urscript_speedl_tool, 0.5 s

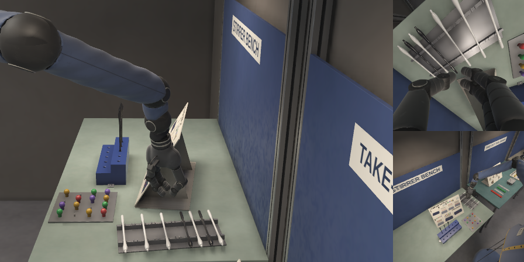R -64 720 1438, 11 96 27, -88 -3 47, 9, tips 0 -17 176, 15 15 178, -15 15 178. Base. Camera 866, 1 34 94, 100 -3 0

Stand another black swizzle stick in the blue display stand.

speedl(in_tool([0.049, -0.115, 0.105, -0.12, 0.46, -1.13]), a=5)
rq_move(240)
set_thumb([0.000, 0.000, 0.000])
set_index([0.000, 0.000, 0.000])
set_middle([0.000, 0.000, 0.000])
set_base([0.000, 0.000, 0.000])
